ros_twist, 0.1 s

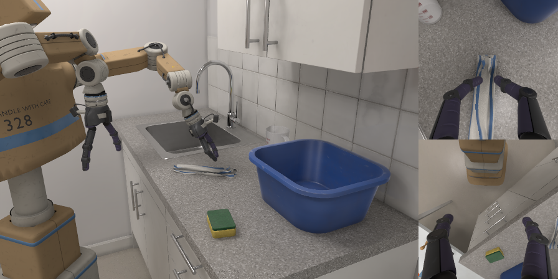R 282 38 198, 0 0 -100, 0 100 0, 126, tips 0 -74 146, 0 74 147. L 482 413 78, 47 10 -88, 21 -98 0, 20, tips 0 19 146, 0 -18 147. Camera 892 -703 567, -34 88 -34, 93 36 -1

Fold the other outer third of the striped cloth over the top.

right_twist: {linear: {x: 0.000, y: 0.000, z: 0.000}, angular: {x: 0.00, y: 0.00, z: 0.00}}
right_gripper: {position: 0.126}
right_thumb: {thumb_x: 0.000, thumb_y: 0.000, thumb_z: 0.000}
right_index: {index_x: 0.000, index_y: 0.000, index_z: 0.000}
left_twist: {linear: {x: 0.017, y: 0.012, z: -0.009}, angular: {x: 0.05, y: 0.02, z: 0.00}}
left_gripper: {position: 0.021}
left_thumb: {thumb_x: 0.000, thumb_y: 0.000, thumb_z: 0.000}
left_index: {index_x: 0.000, index_y: 0.000, index_z: 0.000}
